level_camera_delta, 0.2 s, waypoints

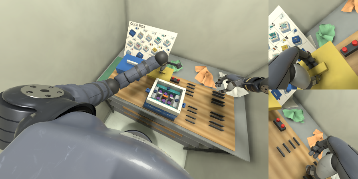R 505 483 288, 0 100 0, 11 0 99, 25, tips 15 27 124, 24 67 125, 7 67 125, -10 40 66, -21 39 59. L 204 552 483, 1 100 0, -45 0 -90, 19, tips 15 -29 124, 24 -63 125, 7 -63 125, -10 -40 61, -21 -40 55. Base. Camera 683, 0 87 50, 100 0 0

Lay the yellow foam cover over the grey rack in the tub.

R500500501500500500499t500500500i500500500m500500500r500500500l500500500 L500451491498500500486t501483495i499509497m499508497r500500497l500500498 B500500500
